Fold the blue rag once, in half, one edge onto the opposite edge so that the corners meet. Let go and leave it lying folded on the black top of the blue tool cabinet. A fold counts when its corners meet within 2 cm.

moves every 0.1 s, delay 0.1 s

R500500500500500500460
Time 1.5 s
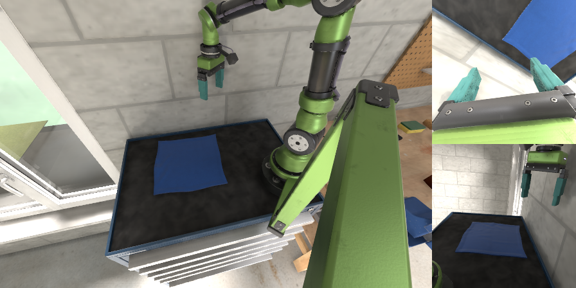C546 R494584397500600500447500415094e550507347

R495502492500496500460
R487506480500490500460
R478510468500483500500
R472513458500477500470
R469516453500475500500
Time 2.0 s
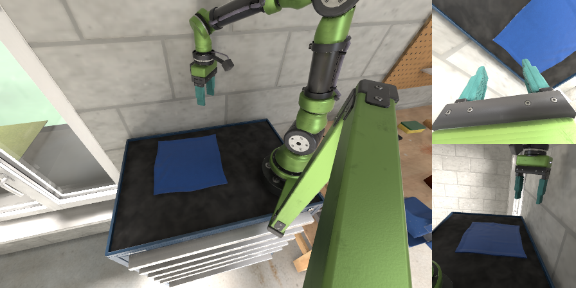C546 R487587387500600500464500407059e549507346

R468517451500474500500
R469518452500474500500
R469519453500474501500
R469520453499474501500
R469521453499475500500
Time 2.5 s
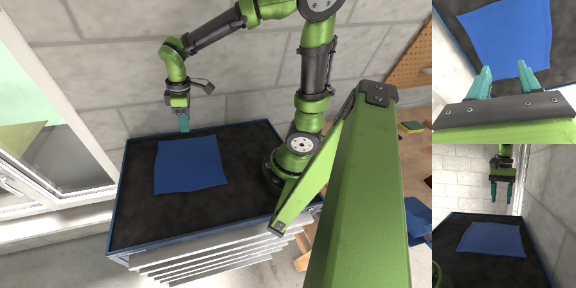C546 R470597361500600501512501401050e541509346

R469523454500475500500
R470524454500474501500
R471526455499474501500
R471529457500474500500
R474531461500476500500
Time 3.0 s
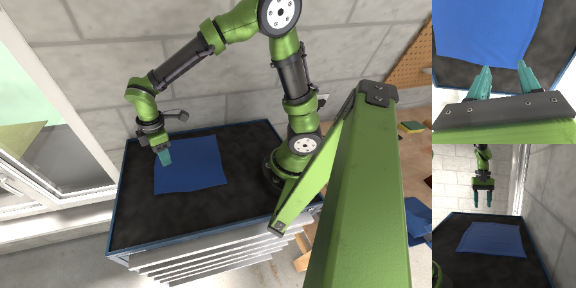C546 R454611336501600500557500418050e524515346

R478533467500478501500
R484530477500482501500
R490525487500487501500
R495519496500493501500
R499514499
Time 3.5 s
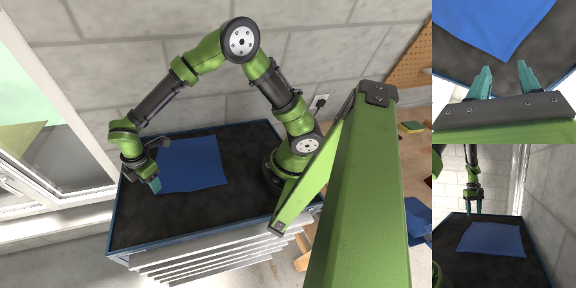C546 R445626322500600500581500442050e508526343

R500508501
R500503501
hold
hold
R501510498
R502520496
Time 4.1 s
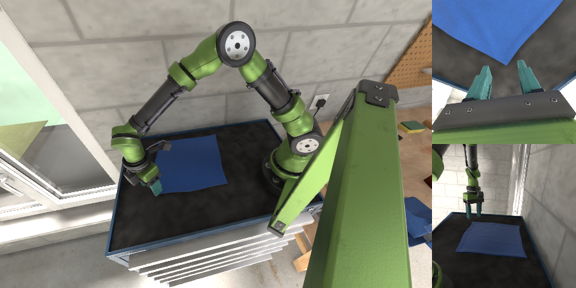C546 R445629322500600500582500442050e506528343

R502520497
R501515499
R500508499
R500503500
hold
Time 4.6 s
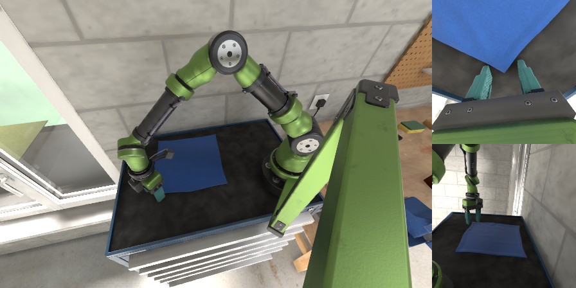C546 R446637321500600500582500442050e502531343

R500500500500500500460
R500500500500500500460
R500500500500500500460
hold
R500500500500500500490
R500500500500500500490
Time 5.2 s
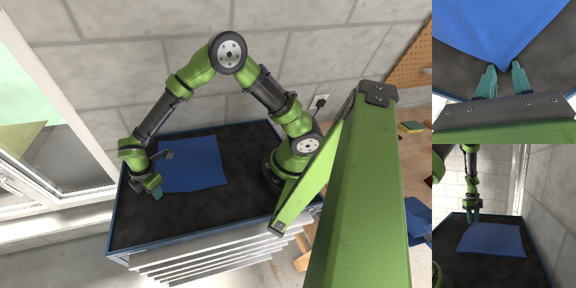C546 R445637321500600500582500442023e502531343

R500500500500500500495
R500499500500500500490
R500499500500500500490
R500500500499500500490
R500500500499500500495
